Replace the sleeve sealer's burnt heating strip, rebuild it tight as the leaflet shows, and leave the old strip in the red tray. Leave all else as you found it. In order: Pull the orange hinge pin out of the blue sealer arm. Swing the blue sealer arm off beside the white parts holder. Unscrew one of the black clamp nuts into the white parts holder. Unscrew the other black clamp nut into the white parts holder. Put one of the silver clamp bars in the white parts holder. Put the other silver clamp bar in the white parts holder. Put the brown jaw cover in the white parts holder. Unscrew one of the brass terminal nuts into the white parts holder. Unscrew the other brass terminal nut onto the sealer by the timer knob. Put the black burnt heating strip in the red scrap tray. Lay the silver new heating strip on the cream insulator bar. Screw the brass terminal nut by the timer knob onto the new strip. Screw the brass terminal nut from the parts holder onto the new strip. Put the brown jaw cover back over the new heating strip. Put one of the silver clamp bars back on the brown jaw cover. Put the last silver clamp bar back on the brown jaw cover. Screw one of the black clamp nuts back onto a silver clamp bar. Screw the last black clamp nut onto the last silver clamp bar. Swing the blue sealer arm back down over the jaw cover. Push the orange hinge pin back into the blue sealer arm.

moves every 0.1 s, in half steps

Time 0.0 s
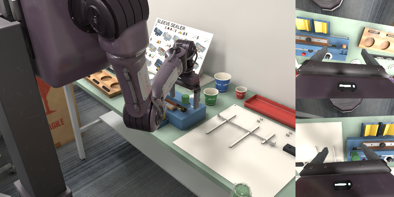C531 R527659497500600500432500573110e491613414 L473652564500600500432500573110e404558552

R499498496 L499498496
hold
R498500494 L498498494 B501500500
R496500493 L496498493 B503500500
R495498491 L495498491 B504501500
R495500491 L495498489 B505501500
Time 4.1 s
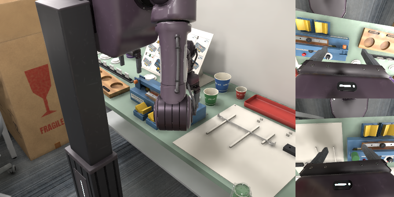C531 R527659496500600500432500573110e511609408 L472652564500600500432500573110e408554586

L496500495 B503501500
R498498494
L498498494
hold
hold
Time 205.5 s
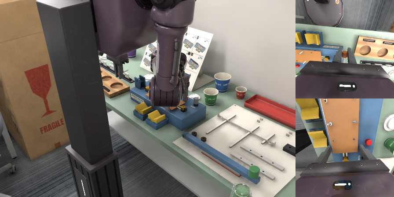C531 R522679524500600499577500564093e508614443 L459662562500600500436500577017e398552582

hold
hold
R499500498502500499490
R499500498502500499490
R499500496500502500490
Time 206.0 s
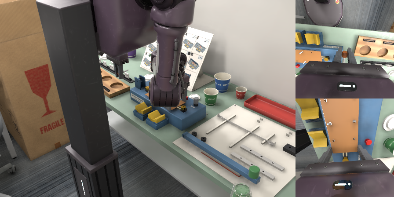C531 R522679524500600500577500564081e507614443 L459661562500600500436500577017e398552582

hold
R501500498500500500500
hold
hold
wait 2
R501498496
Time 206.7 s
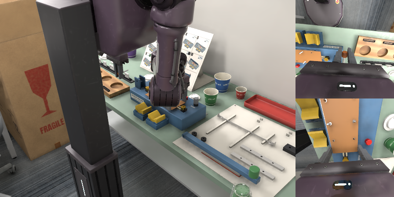C531 R522679523500600499577501564081e508614443 L459662562500600500436500577017e398552582

hold
R499496498
R499494498
R499492498
R499492498
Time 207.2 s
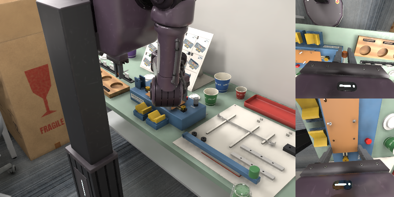C531 R522678523500600499577500564081e509614443 L459662562500600500436500577017e398552582

R499492498
R499490498
R499490498
R499492496
R501490496
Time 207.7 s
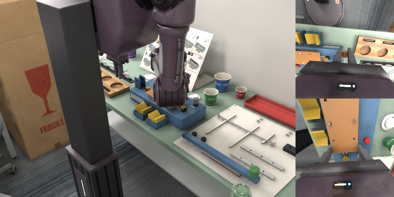C531 R522676523500600500577500564081e511614442 L459662562500600500436500577017e398552582

R501488498
R501490498
R499490496
R499490496
R499492498
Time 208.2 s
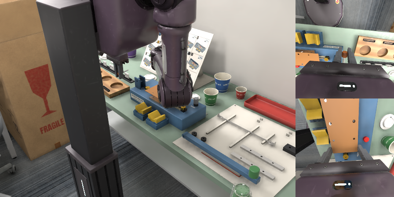C531 R522674523500600499577500564081e515614442 L459662562500600500436500577017e398552582

R499492498
R499492498
R501494498
R501496498
hold
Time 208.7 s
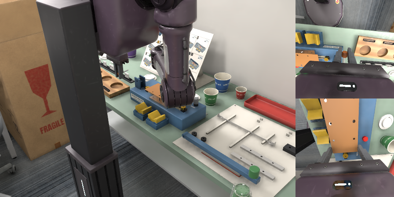C531 R522672523500600499577500564081e517614442 L459662562500600500436500577017e398552582

hold
R499498498
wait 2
R503496491
R507494483
R514494477
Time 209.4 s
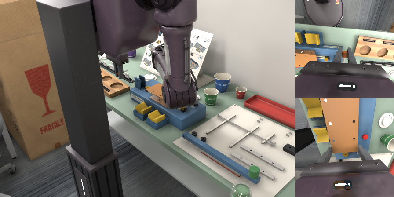C531 R523671522500600500577500564081e518614441 L459662562500600500436500577017e398552582

R518494471
R523496466
R528496462
R535496456
R539498450
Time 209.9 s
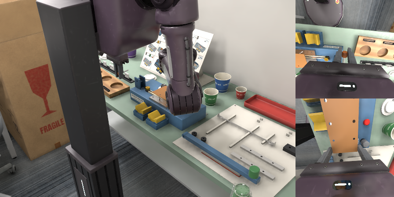C531 R531670512500600500577500564081e520614432 L459662562500600500436500577017e398552582

R542500452
R542502452
R544502451
R543502449
R541502448
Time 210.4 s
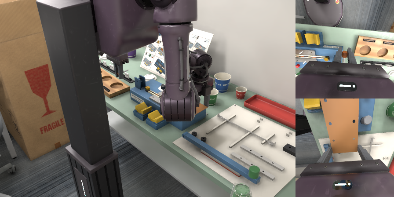C531 R543671498500600500577501564081e516613423 L459662562500600500436500577017e398551582

R538502447
R539502449
R541502450
R543502449
R541500450
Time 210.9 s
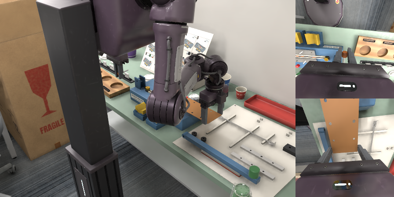C531 R554671485500600500577501564081e507612418 L459662562500600500436500577017e398551582

R544500451
R544500451
R541500450
R539500450
R541502450
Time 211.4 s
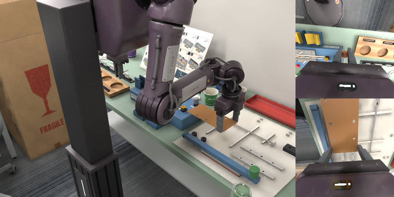C531 R566672472500600500577500564081e500611421 L459662562500600500436500577017e398551582

R541506450
R542510452
R542512452
R542514452
R542516452
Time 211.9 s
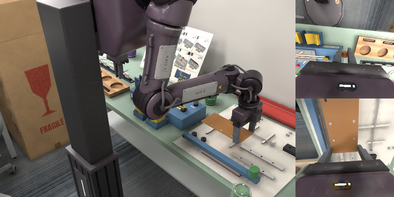C531 R577674460499600500577501564081e498612429 L459662562500600500436500577017e398551582

R541516450
R541514450
R542514452
R543516456
R543518456
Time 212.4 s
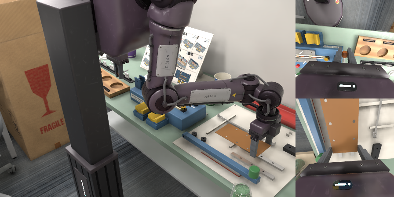C531 R588679448499600500577501564081e503614438 L459661562500600500436500577017e398551582

R539522457
R526530467
R513534481
R505532490
R501528496
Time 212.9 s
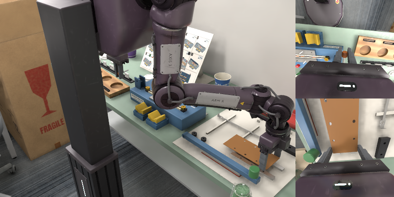C531 R595688441500600500577501564081e509614444 L459661562500600500436500577017e398551582

R498520499
R498512499
R499506498
hold
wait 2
R498500499
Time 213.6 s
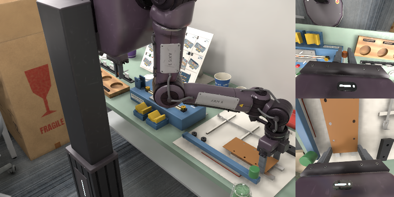C531 R594691441500600499577500564081e510614446 L459661562500600500436500577017e398551582

R499504498
R499504498
R499504498
R499504496
R499504496
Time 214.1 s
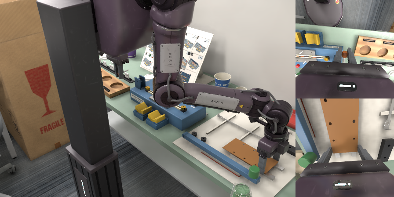C531 R594692441500600499577500564081e510614446 L459661562500600500436500577017e398551582

R498504499
R498504501
R499504498
R499504498
R499506498
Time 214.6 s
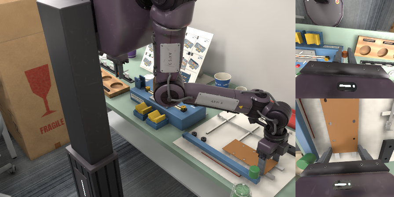C531 R594693441500600499577500564081e510614447 L459661562500600500436500577017e398551582

R499506498
hold
R499498498
hold
R499498498
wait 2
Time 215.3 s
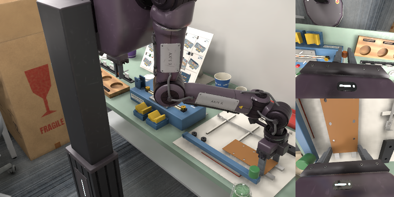C531 R594693441500600499577500564081e510614447 L459661562500600500436500577017e398551582

hold
R499498498500500500514
R499496498500500500512
hold
hold
hold
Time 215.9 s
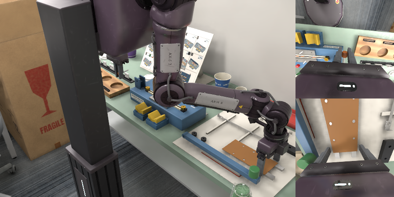C531 R594693441500600499577501564093e510614447 L459661562500600500436500577017e398551582

hold
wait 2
R499492498
R499484498
R498474499500498500500
R494466502500492500492
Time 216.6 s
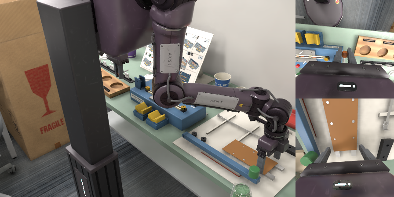C531 R594689441500600499577501564093e509614445 L459662562500600500436500577017e398551582

R486466510500474500500
R477468522502454499482
R469472530501440502500
R467474535501432502483
R467476535500426500500
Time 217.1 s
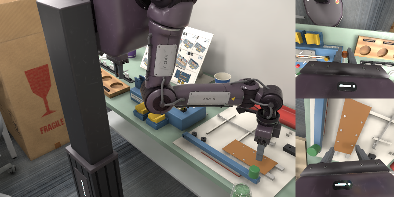C531 R589682447500600499547501588068e501613437 L459661562500600500436500577017e398551582

R465478536502426499493
R465482538502426499500
R466486540501428502496
R466488540501428502500
R464490540500426500496
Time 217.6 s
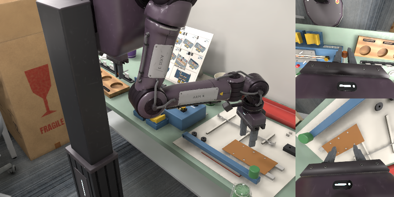C531 R578676459500600499471501596054e494611429 L459662562500600500436500577017e398551582

R462492541500426500500
R462492541500428500497
R462490541502428501500
R465490542502426501496
R464492540500428500500
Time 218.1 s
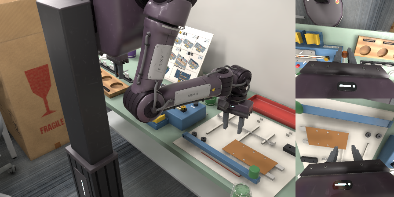C531 R568674471500600500415500553043e492610422 L459662562500600500436500577017e398551582

R464492540500428500496
R462492541501426502500
R462492541501426502496
R462490541502428499500
R464490540502430499500
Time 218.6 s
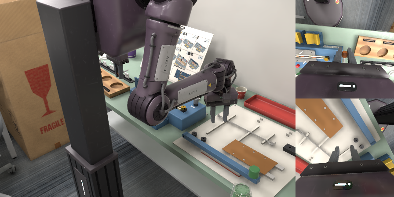C531 R559672482501600499400501492035e496610418 L459662562500600500436500577017e398551582

R470492532501438502500
R475494528501448502496
R480494523500458500500
R482494518500466500500
R486496510501476502500
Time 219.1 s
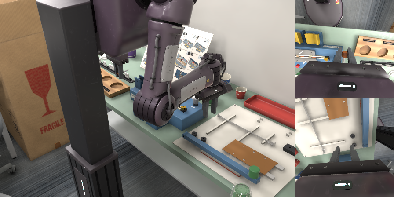C531 R551670491501600500419500442031e499611418 L459662562500600500436500577017e398552582

R492496507501486502500
R496498501502494499500
hold
R499500496500500500500
R501498498
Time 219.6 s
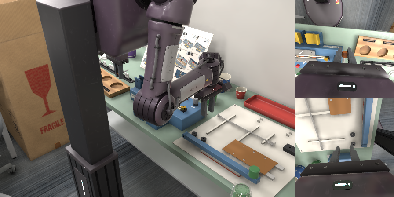C531 R550669492500600500423500436031e499611419 L459662562500600500436500577017e398552582

hold
B500501500
B500507500
B500519500
B500532500
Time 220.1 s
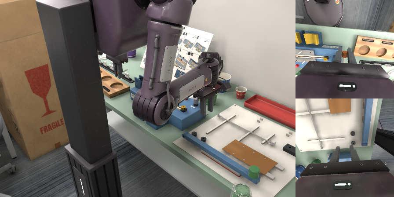C531 R548669494500600500423500436031e497611422 L457661564500600500436500577017e396552584

B500542500
B500546501
B500546501
B500541500
B500532500
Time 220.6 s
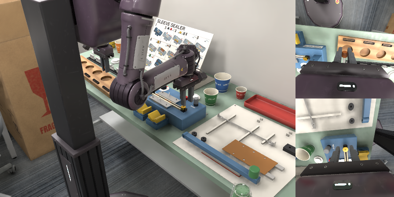C531 R532669512501600500423500436031e481611439 L440662582500600499436501577017e379551602

B500519500
hold
hold
hold
hold
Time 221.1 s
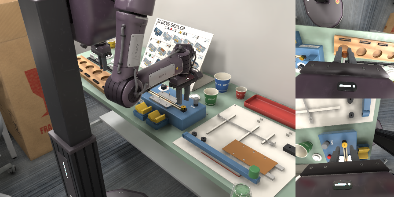C531 R529669515500600500423500436031e477611443 L437661585500600500436500577017e377552605

hold
hold
hold
hold
hold
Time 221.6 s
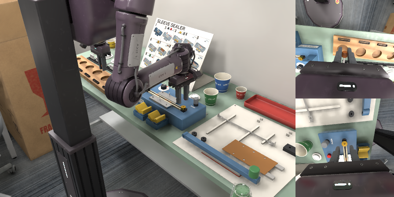C531 R528669516501600500423500436031e477611443 L436662586500600500436500577017e376551605

hold
hold
R499496498500504500500
R499496498500508500500
R499498498500514500500
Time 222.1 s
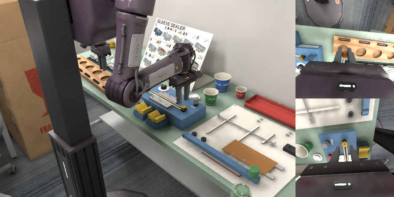C531 R528669516500600500422500438031e477611443 L437662586500600500436500577017e376551605

R501502498500518500500
R503504497500520500500
R501504498500524500500
R501506498502530499500
R501506498502532499500
